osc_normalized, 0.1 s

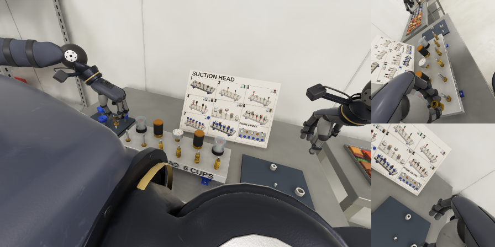R 490 -442 207, 0 0 -100, 100 -2 0, 52, tips 15 13 124, 24 80 126, 6 80 126, -10 40 66, -21 39 60. L 440 181 153, -1 0 -100, -27 96 1, 8, tips 15 -34 124, 24 -56 126, 6 -58 125, -10 -43 56, -22 -41 51. Base. Camera 20 -189 489, 81 21 -55, 30 -95 8

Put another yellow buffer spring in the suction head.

[0.000, 0.000, 0.000, 0.000, 0.000, 0.000, -0.08, 0.000, 0.000, 0.000, 0.000, 0.000, 0.000, 0.000, 0.000, 0.000, 0.000, 0.000, 0.000, 0.000, 0.000, 0.000, 0.010, -0.148, 0.013, 0.004, 0.000, 0.024, 1.00, 0.000, 0.000, 0.000, 0.000, 0.000, 0.000, 0.000, 0.000, 0.000, 0.000, 0.000, 0.000, 0.000, 0.000, 0.000, 0.000, 0.000, 0.000]
